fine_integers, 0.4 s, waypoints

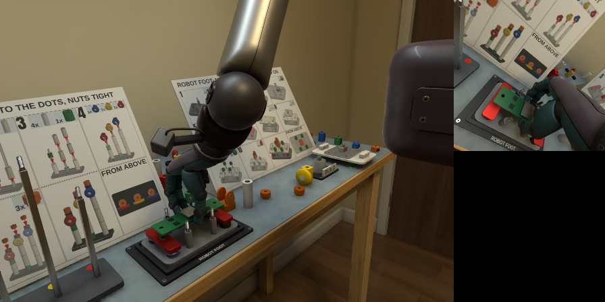R 462 133 59, 2 0 -100, 100 1 2, 33, tips 15 21 124, 24 69 125, 6 69 126, -10 41 57, -22 41 52. Base. Camera 52 398 329, 71 -63 -31, -68 -73 -6
46229,13319,5854,22038,22194,244,3299,1513,2120,12414,2373,6924,12509,594,6915,12550,-1036,4148,5679,-2175,4131,5175,0,0,0

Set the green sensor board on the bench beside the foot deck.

46305,12237,10834,22039,22194,243,1857,1634,3746,12044,2283,6105,12330,562,6002,12256,-1059,4170,5659,-2167,4216,5085,6,2,6
